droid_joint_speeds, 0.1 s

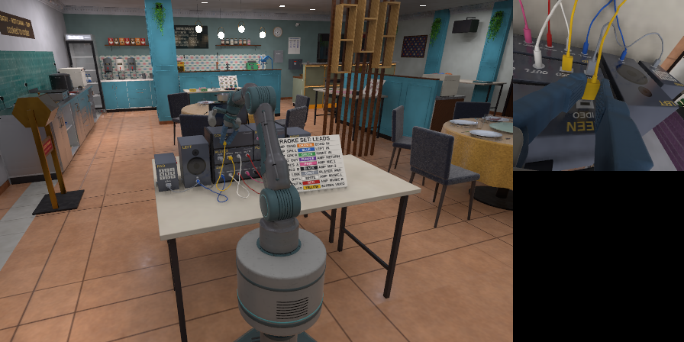R joints -7 26 76 17 64 -5, 670 146 1058, 20 29 -94, -14 95 26, 18. Torso joints 65. Base. Camera -956 281 1511, 92 -18 -36, -19 -98 -1

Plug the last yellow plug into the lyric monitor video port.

[0.00, 0.03, -0.04, 0.00, 0.00, 0.00, 1.00, 0.000, 0.000, 0.000, 0.00]
